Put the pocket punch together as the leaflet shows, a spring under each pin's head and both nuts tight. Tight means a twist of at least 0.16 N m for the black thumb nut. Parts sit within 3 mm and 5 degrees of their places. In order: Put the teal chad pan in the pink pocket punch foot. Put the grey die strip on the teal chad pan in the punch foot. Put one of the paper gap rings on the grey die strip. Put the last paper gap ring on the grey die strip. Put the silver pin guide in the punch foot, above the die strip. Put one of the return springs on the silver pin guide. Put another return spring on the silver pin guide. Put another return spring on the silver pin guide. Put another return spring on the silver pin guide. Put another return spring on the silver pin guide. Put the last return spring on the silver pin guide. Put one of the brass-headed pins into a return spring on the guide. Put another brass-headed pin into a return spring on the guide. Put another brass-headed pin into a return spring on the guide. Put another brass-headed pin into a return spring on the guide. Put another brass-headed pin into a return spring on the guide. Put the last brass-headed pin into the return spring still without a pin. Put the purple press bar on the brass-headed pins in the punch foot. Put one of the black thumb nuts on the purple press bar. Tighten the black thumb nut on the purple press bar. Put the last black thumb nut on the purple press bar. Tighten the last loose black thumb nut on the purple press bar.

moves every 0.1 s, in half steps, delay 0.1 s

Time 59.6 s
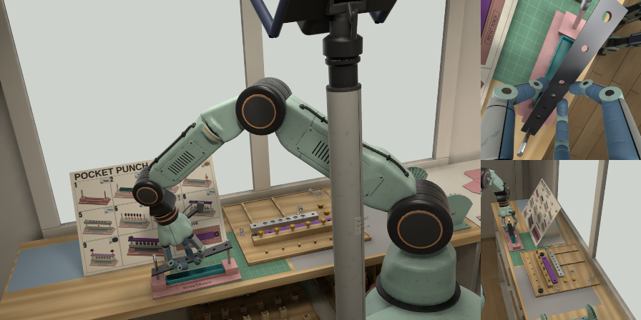C523 R455679505524596516517512402028t500473647i515512644m484512644e508569476

R500498500
Ri499493499m502494498
hold
hold
R500496500
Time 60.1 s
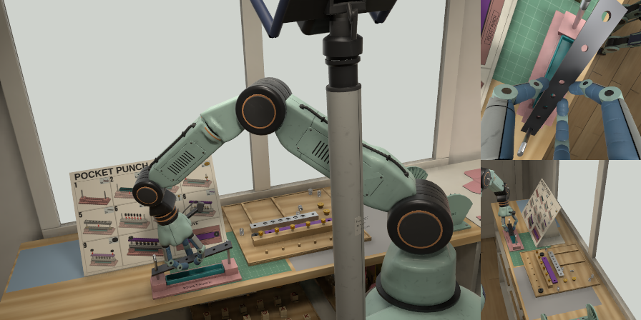C523 R455679505524596516517512402028t500473647i516512644m485512644e509569476

hold
Ri499492498m501493498
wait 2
R500500500498500504500
R500504500498500506500
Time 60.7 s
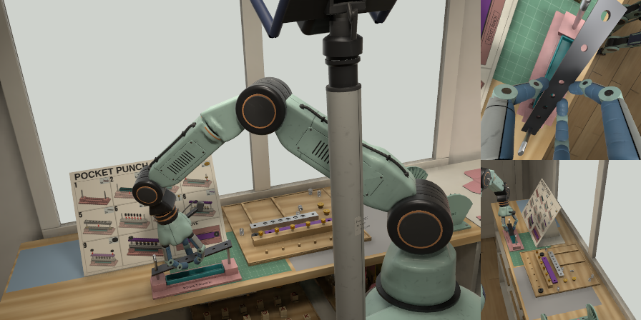C523 R455678505524596516517512402028t500472647i516512644m484512644e509569476

R502506501496500509500
R504506502495502513500i496495497m504495498
R504508502494502515500
R504512502491500516500
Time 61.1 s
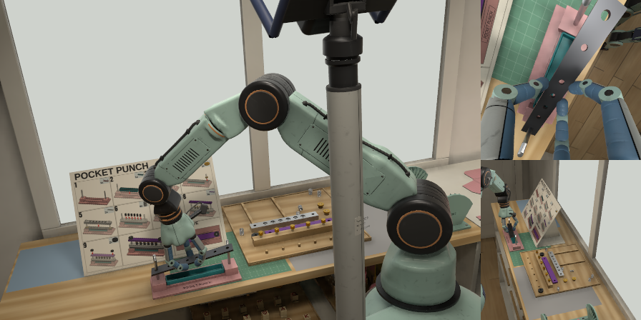C523 R455680505518597513516510402028t500472647i516512644m485512644e511567477

R504512502491500516500
R504512502491500516500
R502510501492500514500
R502508501495500513500
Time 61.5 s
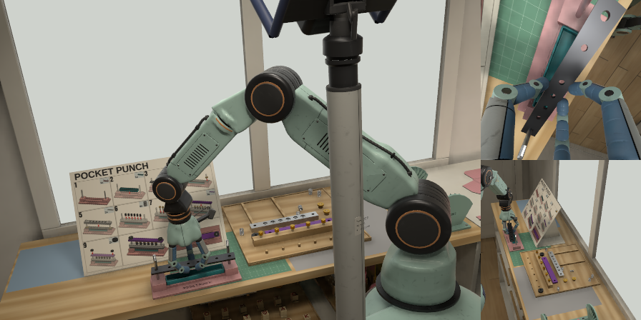C523 R455683506506600507515506401028t500473647i515512644m485512644e514564480

R502504501497500507500
R500500500
hold
hold
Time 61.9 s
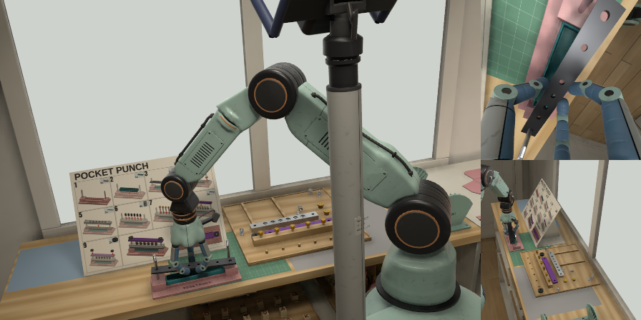C523 R455684506500600504514504401028t500473647i515512644m485512644e516563481

R500496500
R500494500
R500490500
R500488500
